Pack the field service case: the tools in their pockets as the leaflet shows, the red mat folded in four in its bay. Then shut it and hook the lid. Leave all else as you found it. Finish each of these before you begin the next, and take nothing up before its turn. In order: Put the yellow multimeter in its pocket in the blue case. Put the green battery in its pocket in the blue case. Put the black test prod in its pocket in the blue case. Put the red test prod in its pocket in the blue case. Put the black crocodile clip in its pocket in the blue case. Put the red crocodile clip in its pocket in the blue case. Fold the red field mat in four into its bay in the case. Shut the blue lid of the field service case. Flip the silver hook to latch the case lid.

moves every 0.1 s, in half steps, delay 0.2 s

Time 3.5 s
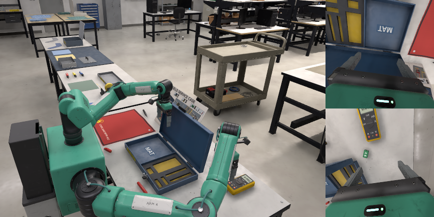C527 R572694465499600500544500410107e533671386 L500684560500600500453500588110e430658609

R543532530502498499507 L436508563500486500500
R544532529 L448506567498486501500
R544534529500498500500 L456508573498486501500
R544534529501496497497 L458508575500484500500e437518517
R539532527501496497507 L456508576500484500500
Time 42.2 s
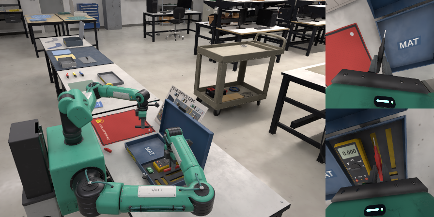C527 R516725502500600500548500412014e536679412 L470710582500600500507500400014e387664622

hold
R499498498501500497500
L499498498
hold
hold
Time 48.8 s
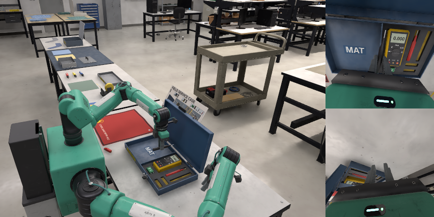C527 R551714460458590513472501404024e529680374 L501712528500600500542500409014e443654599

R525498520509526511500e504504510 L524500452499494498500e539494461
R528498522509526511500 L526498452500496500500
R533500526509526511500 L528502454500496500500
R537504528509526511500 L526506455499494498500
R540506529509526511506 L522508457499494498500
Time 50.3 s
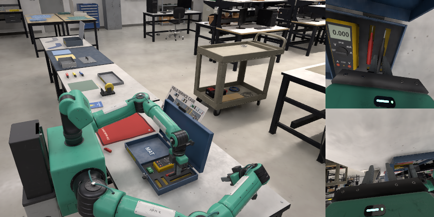C527 R582718483459566563416501446035e533690388 L522726493499600500550501413014e469660569

R500498504500502500504
hold
R497498499500500500497
hold
hold
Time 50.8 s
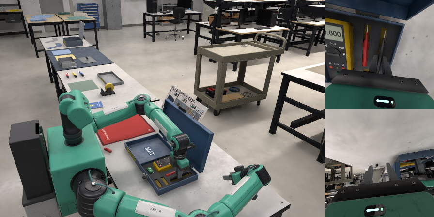C527 R584718485461564566414500449039e534690389 L523727492500600500550500413014e470661568

hold
hold
R496496500
R494496502 L495498503
R493496504
R495496503
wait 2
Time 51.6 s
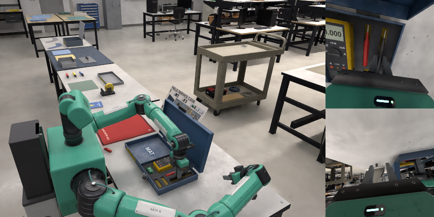C527 R584718485461564566414500449036e534690389 L522727492500600500550500413014e470661568

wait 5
L498500501
L499502503
L501506502
L501508502
hold
L498500501
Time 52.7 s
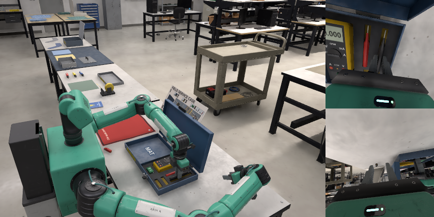C527 R584718485461564566414500449036e534690389 L523728493500600500550500413014e470661568

L497500502
hold
L498498501
hold
hold
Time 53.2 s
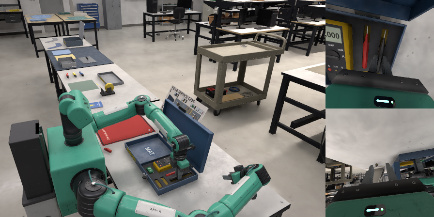C527 R584718485461564566414500449036e534690389 L523729493500600500550500413014e470662568

L498500501
L499502503
L499504503
L498504504
hold
hold
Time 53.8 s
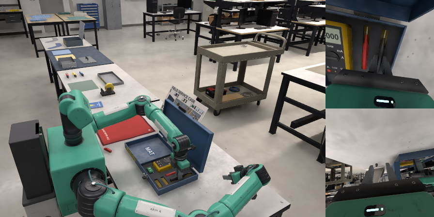C527 R584718485461564566414500449036e534690389 L523730493500600500550500413014e470662568

L498498501
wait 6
L497498499
L496498498
hold
hold
hold
hold
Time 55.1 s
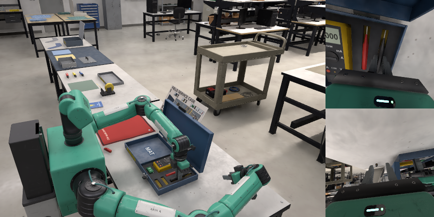C527 R584718485461564566414500449036e534690389 L523730493500600500550500413014e470662568

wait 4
L496498500500500500510
hold
L498498501
L498498501
hold
hold
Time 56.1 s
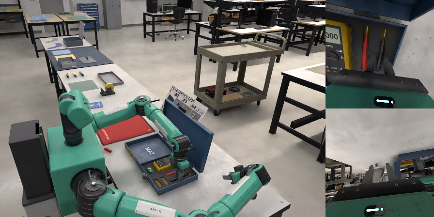C527 R584718485461564566414500449036e534690389 L523730493500600500550500413024e470662568

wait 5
R496502517e504494517 L498478501
R494506532 L498456501
R495510548 L494444509
R496516557 L486446519
R493516559 L471454540
R487514558 L455462560
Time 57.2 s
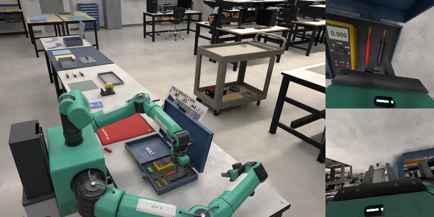C527 R583721494460564566414500449036e535690397 L522720495500600500550500413024e468657570

R482510557 L446468575e448480571
R479510556 L441476578500500500504
R475510557 L444484572
R468512558500504500500 L448490567500500500505
R468508558 L448492564
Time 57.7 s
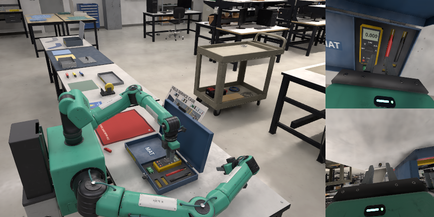C527 R580724508461564566414500449036e536691405 L510713511501600500550500413028e457653585

R469506555500504500500 L447492562501500502504
R470506553501504497500 L446492563
R469508551501504497500 L444492564501500502504
R471506547500504500500 L444490564
R476504541 L444490564500500500504e426504545
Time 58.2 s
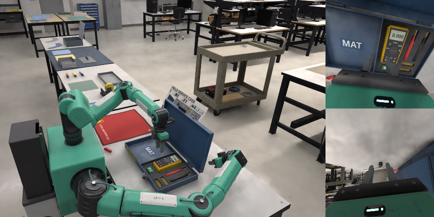C527 R571728525464564567412500452036e535694413 L494711531500600500550500413041e437653603

R483502530 L444492564
R489498519500502500500 L444494562500500500503
R494498509 L448496557
L456496550
L465496539501500502500
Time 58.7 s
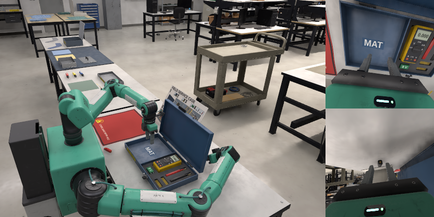C527 R567728533464564568411500454036e535694417 L481709546501600500550500413048e419655613

L476496525
L487496513
L495498503500500500505
L499498498
L501498497500500500497
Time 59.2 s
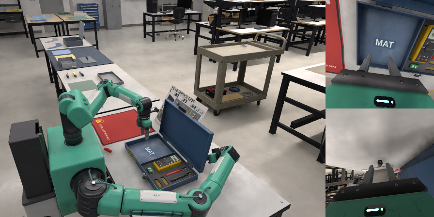C527 R567728533464564568411500454036e535695418 L474709554500600500550500413050e407658618

L499498498
hold
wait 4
R501498497 L500498496
L501498494
R498498497
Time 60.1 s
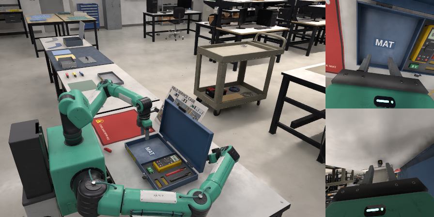C527 R567729533465564568411500454036e535695418 L474709554500600500550500413050e407658618

hold
hold
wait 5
R496500505
R491504513
R488508522500502500500
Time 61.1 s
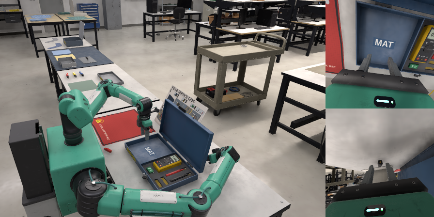C527 R567729533465564568411500454036e535695417 L475709554500600500550500413050e407658618

R487508525500504500500
R484508527500504500500
R486510526502504499496
R486508523
R487506520500502500497
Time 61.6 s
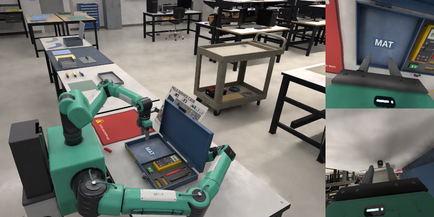C527 R564731539466564569410500456036e535696421 L475709554500600500550500413050e407658618

R489504516
R494502509
R497500502
hold
hold
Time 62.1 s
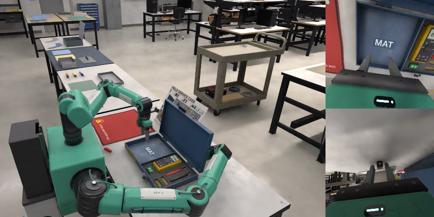C527 R562733544467564569410500457030e534697425 L475709554500600500550500413050e407658618

hold
R499498498500500500497
hold
R499498498500500500497
hold
R499498498500500500497
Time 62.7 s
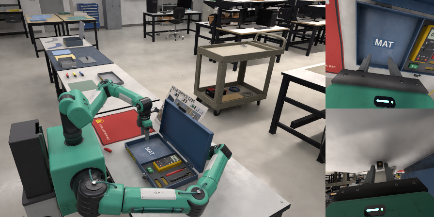C527 R562733544467564569410500457024e534697425 L475709554500600500550500413050e407658618

hold
R498498497502500499497
hold
R499496498500500500497
R497496499
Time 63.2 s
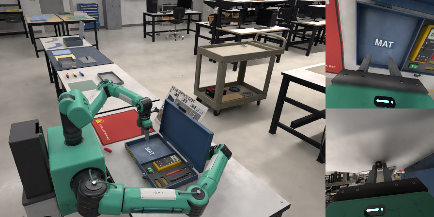C527 R562733544467564569410500457018e534697425 L475709554500600500550500413050e407658618

R497498499500500500497
hold
R499498498500500500497
R499498498500500500497
R499498498500500500497
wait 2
R509484480
R522472460
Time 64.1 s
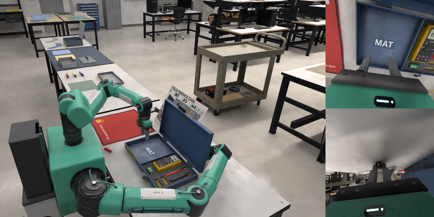C527 R562733544467564569410500457015e534697425 L475709554500600500550500413050e407658618

R535468435
R539472420e506484454
R543478411
R543482408
R544484405
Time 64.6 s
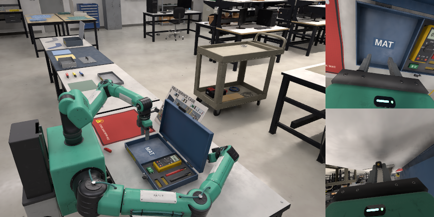C527 R569728532467564569410500457015e535694416 L475709554500600500550500413050e407657618

R541482405
R540486410
R540490415500504500500
R538490419500516500500
R535486421500528500500
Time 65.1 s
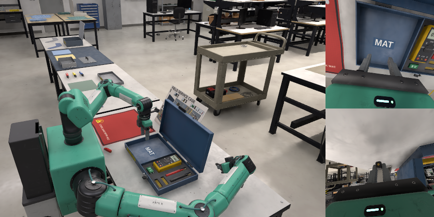C527 R581723507467564569410500457015e535692401 L475709554500600500550500413050e407657618

R530486424500534500500
R526488426500534500500e481488422
R523492428500534500497 Le503496498
R522492431500536500500
R520492430500534500500
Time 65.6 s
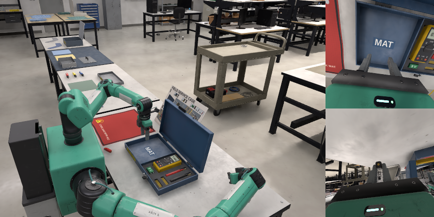C527 R591721486485564575402500480015e531690380 L475709554500600500550500413050e407658618

R520494430500534500500
R517490434500534500500
R512488438500534500500
R512488440500534500500
R510490441500534500500
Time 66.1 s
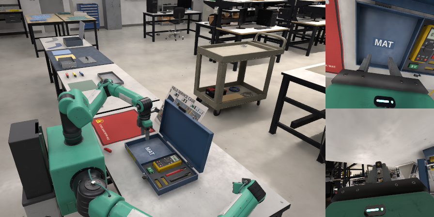C527 R597719467510564576401500513015e523687361 L475709554500600500550500413050e407657618

R509490444500534500500
R509490447500536500500
R508490450500536500500
R509490451499534498497
R508492452499534498500
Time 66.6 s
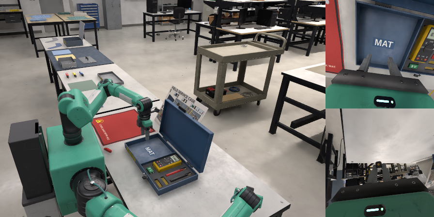C527 R600717451534564569411500545015e514683348 L475709554500600500550500413050e407657618

R506494454500534500500
R504494455500534500500
R504494455500536500500
R504496457498536501500
R505496456498534501500
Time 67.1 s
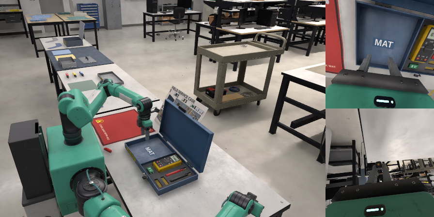C527 R603716437557564552432500573015e507680340 L475709554500600500550500413050e407657618

R504494457500534500500
R501496457500536500500
R498496456500536500500
R496494457500534500500
R495494458499534498500
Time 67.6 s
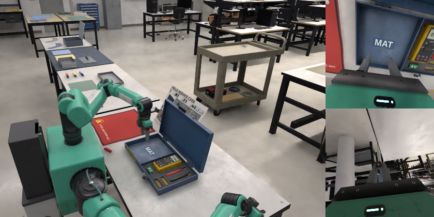C527 R604715424570565530460500592015e504680337 L475709554500600500550500413050e407657618

R496494460499536498500
R496494460500536500500
R494492461500534500500
R493492459500534500500
R492494458500536500500
